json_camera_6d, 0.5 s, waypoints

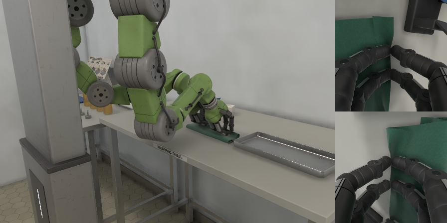R 240 71 1235, 50 65 57, -64 72 -26, 0, tips 18 -7 148, 18 8 147, -18 6 147, -18 -8 147. L 169 40 1346, 51 65 57, 65 -72 25, 0, tips 18 6 146, 18 -8 146, -18 -4 146, -18 3 146. Base. Camera 1321, -4 -96 -27
{"right": {"position": [0.240, 0.071, 1.235], "rotation": [0.577, 0.235, -0.783, -0.643, 0.721, -0.258], "gripper": 0.000, "thumb": [0.018, -0.007, 0.148], "index": [0.018, 0.008, 0.147], "middle": [-0.018, 0.006, 0.147], "ring": [-0.018, -0.008, 0.147]}, "left": {"position": [0.169, 0.040, 1.346], "rotation": [-0.572, -0.240, 0.785, 0.646, -0.721, 0.250], "gripper": 0.000, "thumb": [0.018, 0.006, 0.146], "index": [0.018, -0.008, 0.146], "middle": [-0.018, -0.004, 0.146], "ring": [-0.018, 0.003, 0.146]}, "base": [0.000, 0.000, 0.000]}

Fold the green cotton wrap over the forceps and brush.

{"right": {"position": [0.249, 0.068, 1.240], "rotation": [0.578, 0.238, -0.781, -0.616, 0.755, -0.226], "gripper": 0.000, "thumb": [0.018, 0.013, 0.138], "index": [0.018, -0.018, 0.133], "middle": [-0.018, -0.019, 0.133], "ring": [-0.018, 0.018, 0.134]}, "left": {"position": [0.178, 0.038, 1.351], "rotation": [-0.573, -0.243, 0.783, 0.622, -0.751, 0.223], "gripper": 0.001, "thumb": [0.018, -0.007, 0.138], "index": [0.018, 0.013, 0.134], "middle": [-0.018, 0.018, 0.133], "ring": [-0.018, -0.017, 0.134]}, "base": [0.000, 0.000, 0.000]}
